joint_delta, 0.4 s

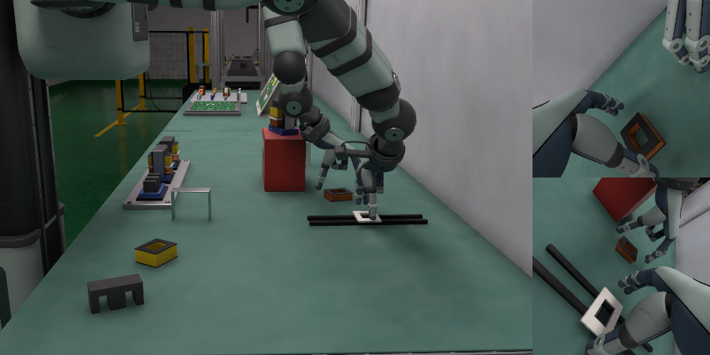R joints 92 11 37 66 1 -31 -97, 536 -30 31, 0 0 -100, 1 100 0, 77, tips 12 -5 104, 20 84 105, 5 84 105, -8 34 55. L joints 109 -10 18 102 32 26 31, 510 121 34, 0 0 -100, -97 -25 0, 80, tips 13 7 104, 20 -85 105, 6 -86 105, -8 -34 55. Torso joints 839. Base. Camera 307 -981 342, 4 97 -26, 100 -4 1

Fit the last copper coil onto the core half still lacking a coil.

R495497499492498496498499t500502500i500498500m500499500r500500500 L495500498498499503500498t500498500i500502500m500502500r500500500 B500500500
